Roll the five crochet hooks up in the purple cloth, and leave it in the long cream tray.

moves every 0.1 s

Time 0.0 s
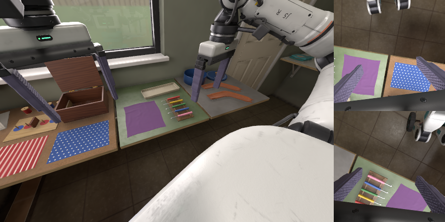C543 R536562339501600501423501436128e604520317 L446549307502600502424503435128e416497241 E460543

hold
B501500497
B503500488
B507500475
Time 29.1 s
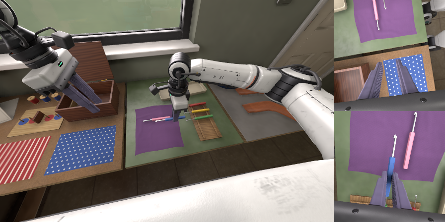C552 R508612325502600498483502599012e583549307 L438577311520598506518503402032e379510251 E490552

R464508504
R468508503
R475508502
R483508502
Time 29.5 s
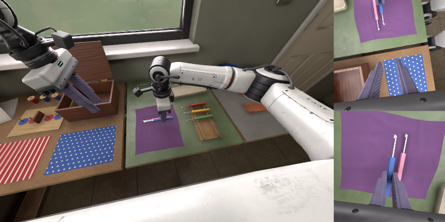C552 R496615326502600499483502599012e570551310 L438577311520598506518503402032e379510251 E490552

R490509501
R496509499
R498508499
R499507499
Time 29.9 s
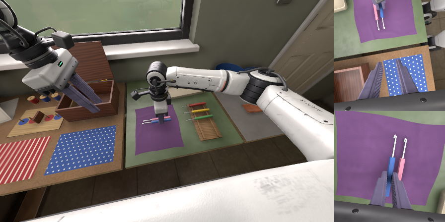C552 R493619326501600499483501599012e567553310 L438577311520598506518503402032e379510251 E490552

hold
R500501500
hold
hold
R500502500
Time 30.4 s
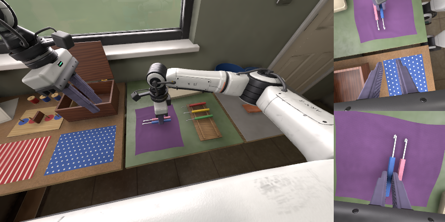C552 R493620326501600499483501599012e567553310 L438577311520598506518503402032e379510251 E490552

R500504500
R500506500
R500506500
R500505499
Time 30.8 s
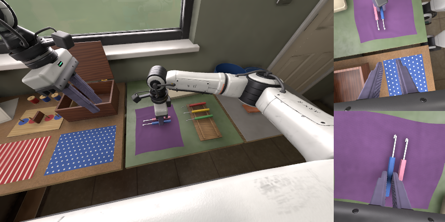C552 R493623326501600499483501599012e567554309 L438577311520598506518503402032e379510251 E490552

R500504499
R500503500
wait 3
R500500500500500500514
R500499500500500500504
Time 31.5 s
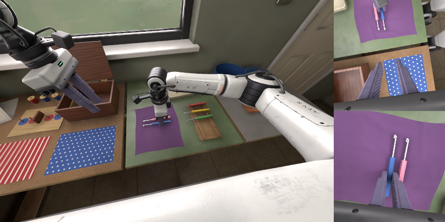C552 R493624326501600499483501599012e567555309 L438577311520598506518503402032e379510251 E490552

hold
hold
hold
hold
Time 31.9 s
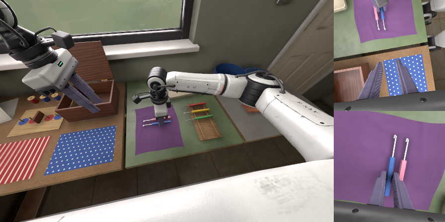C552 R493623326501600499483501599016e567555309 L438577311520598506518503402032e379510251 E490552

R500496500
R501491500
R500488500
R500489500
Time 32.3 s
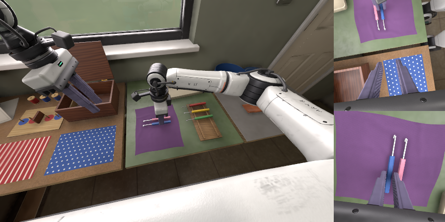C552 R493619326501600499483501599016e567553310 L438577311520598506518503402032e379510251 E490552

R500493500
R500498500
hold
hold
R508493501499500500506
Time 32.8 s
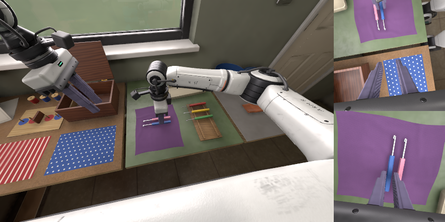C552 R493618326501600499483501599016e567552310 L438577311520598506518503402032e379510251 E490552

R517486502499500500512
R524482503
R529483503
R532490503500500500500
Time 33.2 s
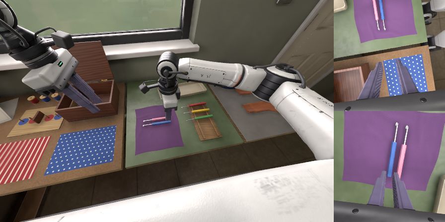C552 R501612327501600499483502599016e577549309 L438577311520598506518503402032e379510251 E490552

R534498503
R535502504
R536503504
R537503504
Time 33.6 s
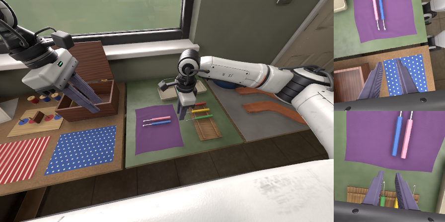C552 R517611328501600499483501599028e591548305 L438577311520598506518503402032e379510251 E490552

R538502505
R538502505
R537503505
R533503504
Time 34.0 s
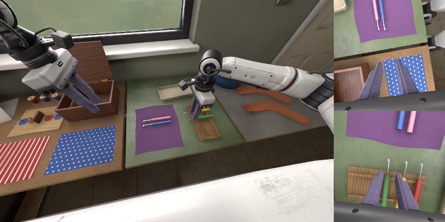C552 R536612331501600499483501599028e605548297 L438577311520598506518503402032e378510251 E490552

R527502503
R520502503
R514503502
R509505501
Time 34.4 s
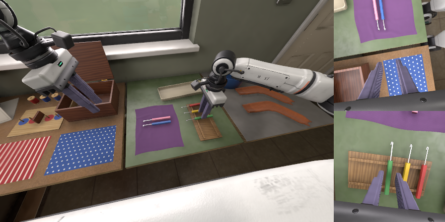C552 R545614332501600498483502599028e611547293 L438577311520598506518503402032e378510251 E490552

R507508501500500500503
R505511501
R503513500
R502511500
